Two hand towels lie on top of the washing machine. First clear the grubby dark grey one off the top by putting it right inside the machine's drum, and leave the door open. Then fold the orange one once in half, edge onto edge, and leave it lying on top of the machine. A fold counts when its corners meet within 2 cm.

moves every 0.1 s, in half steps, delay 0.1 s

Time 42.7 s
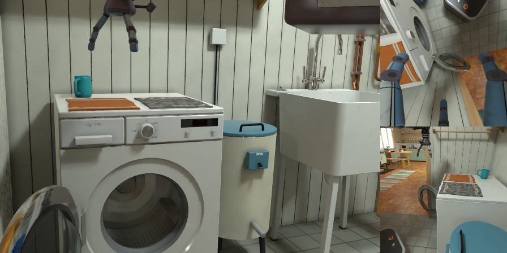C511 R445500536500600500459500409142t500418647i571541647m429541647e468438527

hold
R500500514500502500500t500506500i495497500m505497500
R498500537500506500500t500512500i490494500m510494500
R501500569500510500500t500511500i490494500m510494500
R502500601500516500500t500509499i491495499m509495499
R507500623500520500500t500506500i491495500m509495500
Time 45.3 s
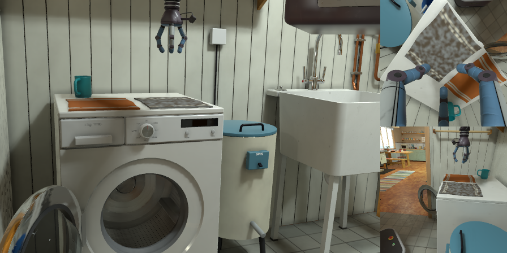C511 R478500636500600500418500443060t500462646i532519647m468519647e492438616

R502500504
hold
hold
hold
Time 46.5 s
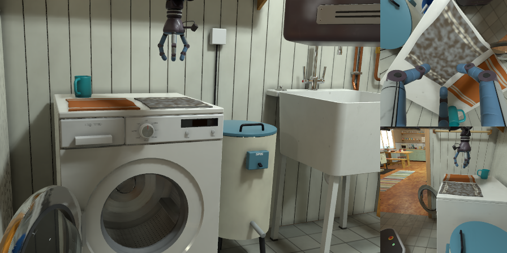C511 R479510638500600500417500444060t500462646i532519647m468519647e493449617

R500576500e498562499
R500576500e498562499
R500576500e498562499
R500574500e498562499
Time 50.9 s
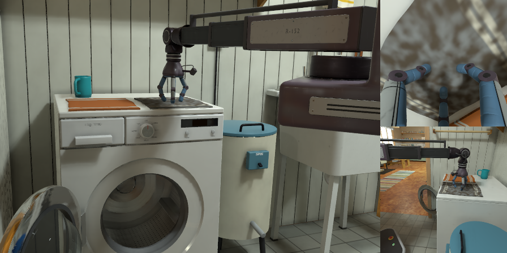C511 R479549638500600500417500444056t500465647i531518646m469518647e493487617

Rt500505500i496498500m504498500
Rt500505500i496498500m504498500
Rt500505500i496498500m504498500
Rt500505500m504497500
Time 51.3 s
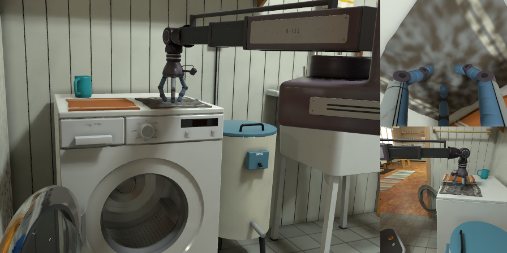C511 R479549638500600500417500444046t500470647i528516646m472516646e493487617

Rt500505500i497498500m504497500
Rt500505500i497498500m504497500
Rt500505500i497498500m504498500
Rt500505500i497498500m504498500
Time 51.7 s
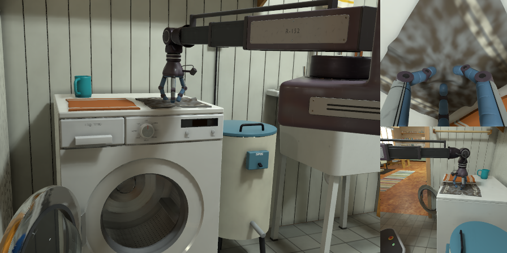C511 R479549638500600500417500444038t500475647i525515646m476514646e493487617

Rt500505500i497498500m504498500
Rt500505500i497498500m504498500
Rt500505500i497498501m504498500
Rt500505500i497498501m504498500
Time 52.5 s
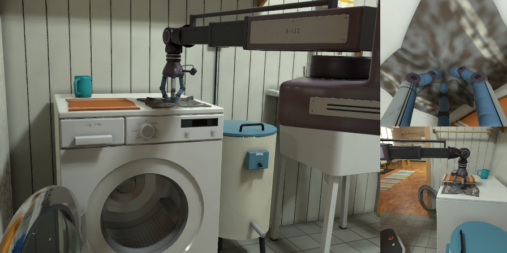C511 R479549638500600500417500444020t500486647i519511646m484510647e493487617

Rt500505500i496497500
Rt500506499i496497500m502499499
Rt500500499i496497500m501499499
Ri495497500
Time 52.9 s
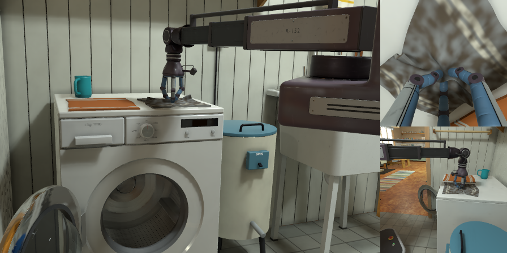C511 R479549638500600500417500444014t500491647i516509647m485509648e493487617

Rt500505498i494497498m507496497
Rt500515493i484491490m519490490
Rt500523486i476486481m529484480
Rt500522485i475485479m530483477
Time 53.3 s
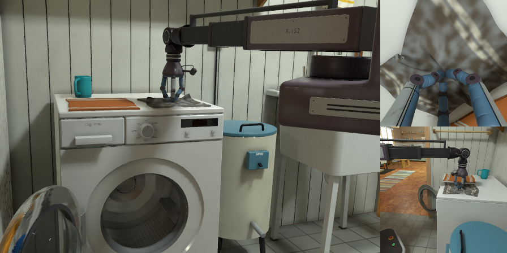C511 R479549638500600500417500444007t500494645i510506645m486508646e493487617

Ri479489483m529483478
hold
hold
R500498504500502507500
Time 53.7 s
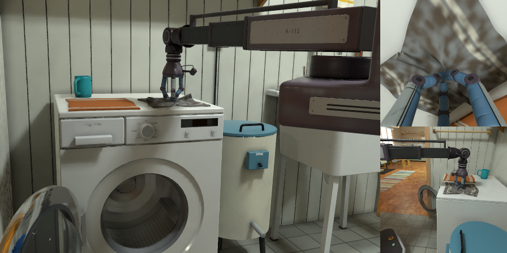C511 R479549638500600500417500444002t500496644i507503642m487508646e493487617

R500498507501506517500i479489484
R502494511499510531500
R502490511500514540500
R504484509500516545500
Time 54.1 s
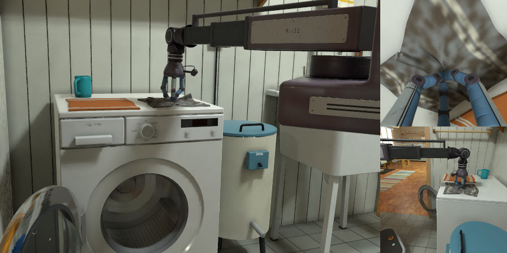C511 R479549639493600500416494446002t500496644i507503642m488508646e497487618

R505478508500518548500
R506470502498520548500
R509464494495520549500
R511458483492518550500
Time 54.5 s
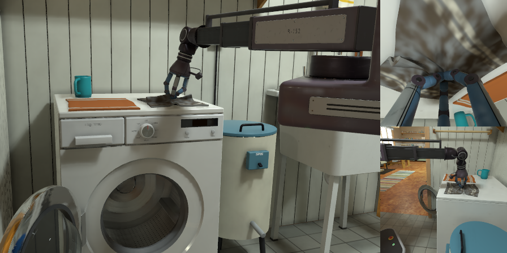C511 R479545640466594502416470455001t500496644i507503642m488508646e513487617

R511454471488516549500
R515448462486516548500t500520487
R518444452482514548500
R522440447482514548500
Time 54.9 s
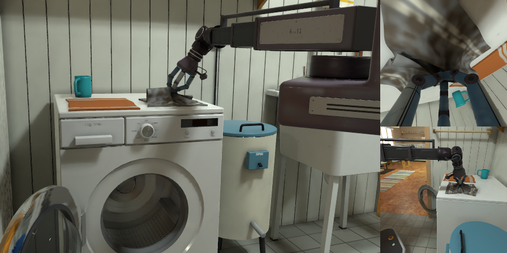C511 R480539637445584501422449464001t500496644i507503642m488508646e524487613

R523434446482512548500
R522428443482510548500
R521424437482510548500
R519418429480508549500
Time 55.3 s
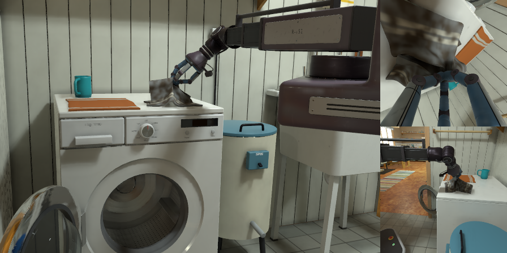C511 R483527627424565498437426477001t500497644i507503642m488509646e540487604

R513414420483506549500
R505412406483502549500
R496412395484500547500
R489414384484496544500
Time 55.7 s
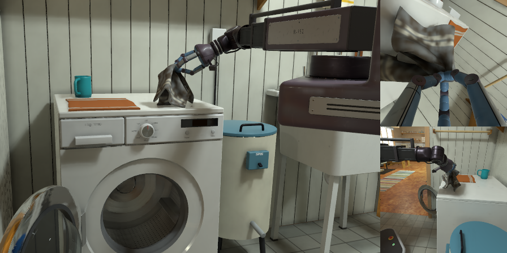C511 R484514615410543495458410486001t500497644i507503642m488509646e548487592

R485420379486494541500
R481424374488492537500
R480430371487490535500
R482434368488488533500
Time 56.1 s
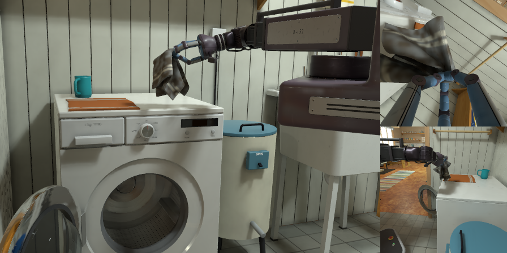C511 R482501596403523490478403492001t500497644i507503642m488509646e550487576

R483438371488488530500
R486446384491488525500
R491456406492490521500
R495472440
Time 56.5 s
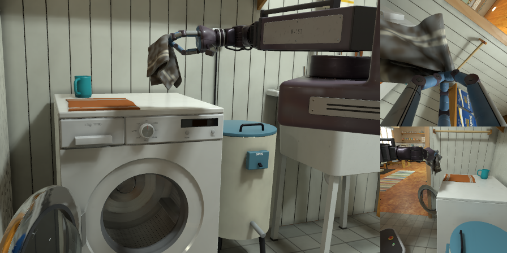C511 R479491576402507483493400497001t500497644i507504642m488509646e549487562

R499484468
hold
hold
hold
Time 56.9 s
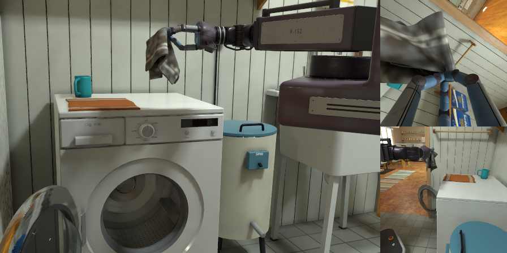C511 R479489570402502481498400499001t500497644i507504642m488509646e549487559

hold
hold
hold
hold
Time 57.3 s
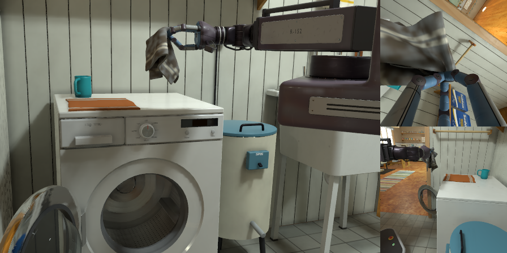C511 R479489570402502481498400499001t500497644i507504642m488509646e549487559

hold
hold
hold
hold
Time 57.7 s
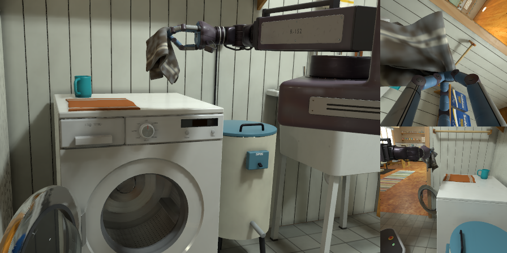C511 R479489570402502481498400499001t500497644i507504642m488509646e549487559

hold
hold
hold
hold
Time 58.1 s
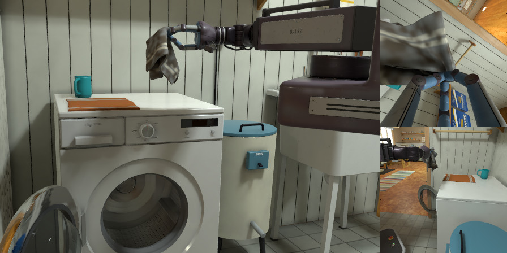C511 R479489570402502481498400499001t500497644i507504642m488509646e549487559

hold
hold
hold
hold
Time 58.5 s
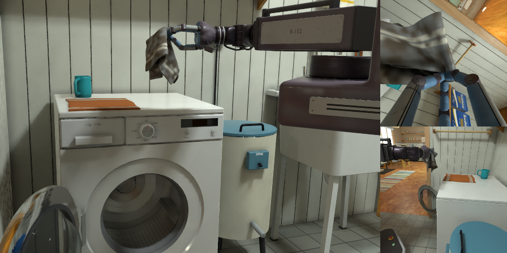C511 R479489570402502481498400499001t500497644i507504642m488509646e549487559

hold
hold
hold
hold
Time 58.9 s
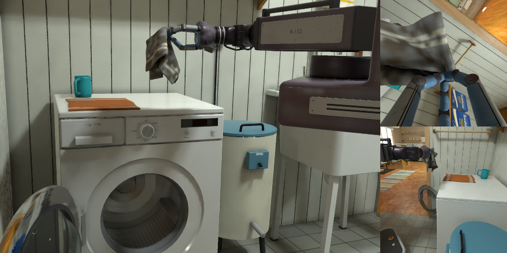C511 R479489570402502481498400499001t500497644i507504642m488509646e549487559

hold
hold
hold
hold
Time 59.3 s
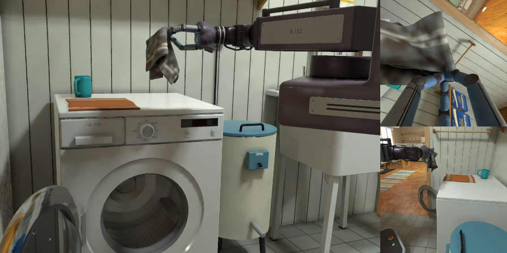C511 R479489570402502481498400499001t500497644i507504642m488509646e549487559

hold
hold
hold
hold
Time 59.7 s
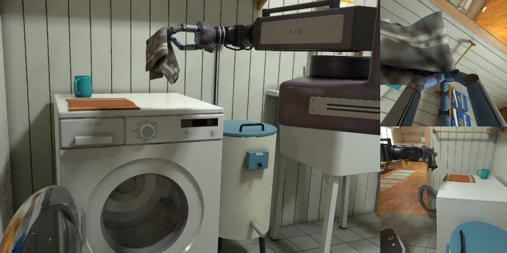C511 R479489570402502481498400499001t500497644i507504642m488509646e549487559

hold
R500502500
R500506500e499506502
R500514500e499514502
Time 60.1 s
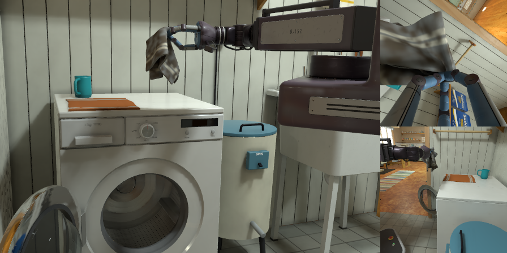C511 R479489570402503481498400499001t500497644i507504642m488509646e549487559

R500522500e499524502
R500532500e499534502
R500540500e499542502
R500550500e499550502
